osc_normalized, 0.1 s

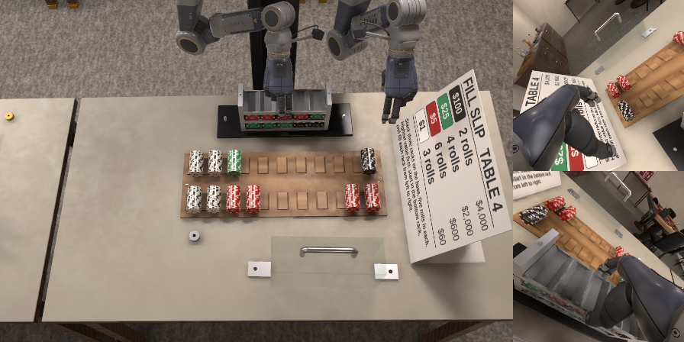R 274 29 117, 0 1 -100, 100 1 0, 69, tips 15 5 124, 24 89 126, 7 89 125, -10 42 56, -22 42 51. L 349 284 213, 0 0 -100, -100 0 0, 82, tips 15 2 125, 24 -95 125, 7 -95 125, -10 -40 66, -21 -39 60. Base. Camera 1061 -5 1303, -43 -3 -90, -1 100 -3

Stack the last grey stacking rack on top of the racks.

[0.001, 0.000, 0.003, 0.000, 0.000, 0.000, -0.17, -0.003, -0.063, 0.003, 0.003, 0.031, 0.000, 0.000, 0.032, 0.003, 0.000, 0.000, 0.000, 0.000, 0.000, 0.000, 0.000, 0.000, 0.000, 0.000, 0.000, 0.000, -0.71, 0.000, 0.000, 0.000, 0.000, 0.000, 0.000, 0.000, 0.000, 0.000, 0.000, 0.000, 0.000, 0.000, 0.000, 0.000, 0.000, 0.000, 0.000]
